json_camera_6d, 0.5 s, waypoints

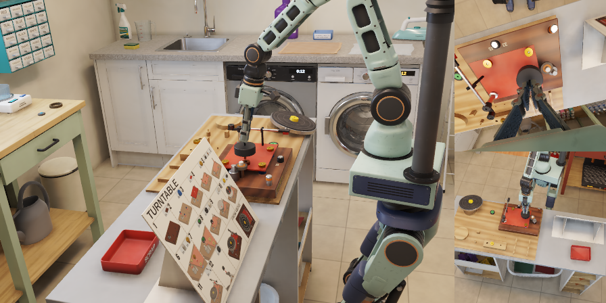R 58 -52 1618, -13 88 45, -28 41 -87, 6. Base. Camera 803, -6 -91 -42
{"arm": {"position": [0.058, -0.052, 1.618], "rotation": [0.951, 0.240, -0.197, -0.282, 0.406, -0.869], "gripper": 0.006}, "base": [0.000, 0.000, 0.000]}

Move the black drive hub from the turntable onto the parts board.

{"arm": {"position": [-0.006, -0.077, 1.680], "rotation": [0.951, 0.239, -0.197, -0.282, 0.406, -0.869], "gripper": 0.000}, "base": [0.000, 0.000, 0.000]}
